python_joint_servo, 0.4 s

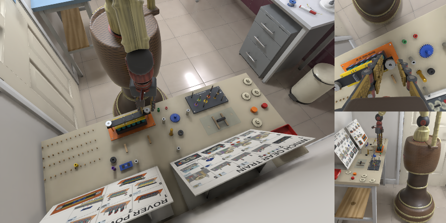R joints 19 6 40 105 -1 29 -163, 457 -145 111, -1 -1 -100, 57 82 -1, 35. Torso joints 250. Base. Camera 812 -298 774, -38 29 -88, 57 82 2
arm.servo_j([0.325, 0.100, 0.695, 1.838, -0.017, 0.509, -2.848])
arm.gripper.move(0.035)
torso.move(0.250)
base.move(0.000, 0.000, 0.000)

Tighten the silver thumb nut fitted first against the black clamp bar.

arm.servo_j([0.333, 0.105, 0.702, 1.838, 0.007, 0.492, -2.898])
arm.gripper.move(0.000)
